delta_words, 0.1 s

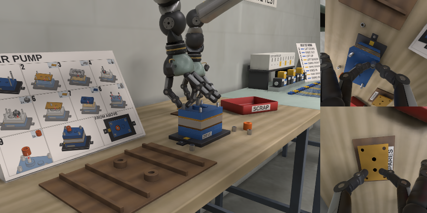R 136 217 1178, 0 100 0, 74 0 -67, 24, tips 0 -22 145, 23 103 129, 0 20 147, -23 102 129. L 68 174 851, 14 99 1, -91 12 39, 9, tips 0 13 144, 23 -101 131, 0 -14 146, -23 -101 130. Base. Camera 287, 0 21 98, 100 1 0

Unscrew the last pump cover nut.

R down 1t500499500i500500500m500500500r500500500 L down 1 near 1 tipnear 4 ccw 26 close 9t500501502i500497497m500509496r500497497 B500500500
